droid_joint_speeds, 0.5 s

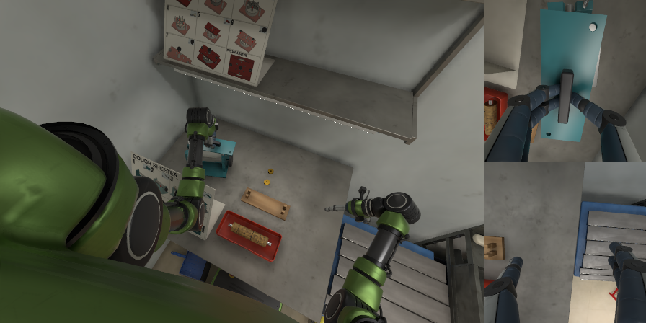R joints 12 6 97 41 -106 75, 518 -239 1029, 17 0 -98, 17 -98 3, 126, tips 0 -75 146, 12 74 147, -12 74 147. L joints 23 14 94 7 -71 169, 570 419 1074, -3 -1 -100, 98 22 -4, 10, tips 0 14 145, 12 -13 147, -12 -13 146. Torso joints 842. Base. Head 26 57. Camera 97 31 1834, 48 24 -84, 44 -90 0

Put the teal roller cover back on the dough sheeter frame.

[0.00, 0.00, 0.00, 0.00, 0.00, 0.00, 0.00, 0.000, 0.000, 0.000, 0.000, 0.000, 0.000, 0.000, 0.000, 0.000, 0.11, 0.05, -0.12, -0.02, 0.06, 0.03, 1.00, 0.000, 0.000, 0.000, 0.000, 0.000, 0.000, 0.000, 0.000, 0.000, 0.000, 0.000, 0.000, 0.000, 0.00, 0.00]
